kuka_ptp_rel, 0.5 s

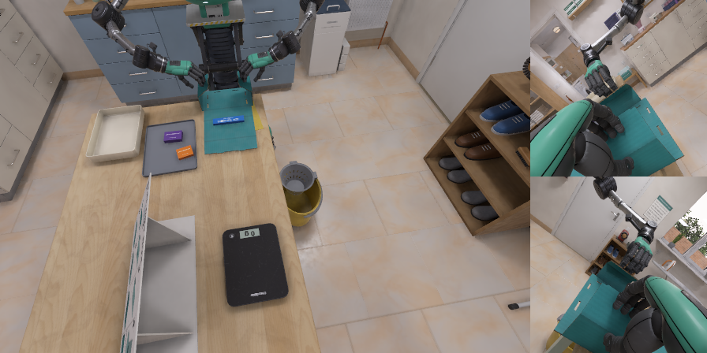R joints 41 52 -50 96 114 -61 -71, 430 -106 977, 0 36 -93, 0 93 36, 36, tips 15 21 124, 21 72 125, 4 73 125, -13 73 122, -28 75 109. L joints 41 53 -50 96 117 -62 -73, 431 121 976, 0 -36 -93, 0 93 -36, 36, tips 15 -21 124, 21 -72 125, 4 -72 125, -13 -73 121, -28 -75 110. Torso joints 356. Base. Camera 1391 65 1657, -55 6 -83, 14 99 -2

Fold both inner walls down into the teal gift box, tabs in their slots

R: PTP_REL {A1 4.57, A2 -5.31, A3 -7.42, A4 -0.21, A5 -13.41, A6 1.63, A7 10.26}
R: GRIP(36.3)
R: SET_middle({middle_x 1.0, middle_y -0.7, middle_z 0.0})
L: PTP_REL {A1 4.48, A2 -4.88, A3 -7.35, A4 0.53, A5 -13.10, A6 2.19, A7 9.80}
L: GRIP(36.4)
